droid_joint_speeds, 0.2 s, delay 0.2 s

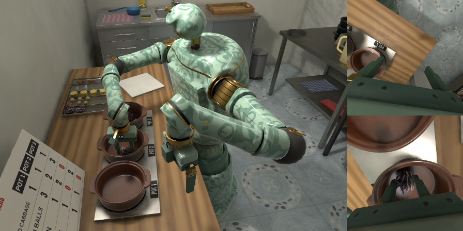R joints 101 -1 -99 80 -119 98 -15, 474 72 61, 0 0 -100, 92 -40 0, 45. L joints 135 81 -99 113 159 -141 88, 400 421 253, 0 0 -100, 0 100 0, 110. Torso joints 245. Base. Camera 613 823 794, -35 -72 -60, -89 45 -1

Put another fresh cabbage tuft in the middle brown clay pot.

[-0.05, -0.01, -0.02, -0.03, -0.02, -0.04, 0.01, 0.60, 0.00, 0.00, 0.00, 0.00, 0.00, 0.00, 0.00, 0.00, 0.000, 0.000, 0.000, 0.00]
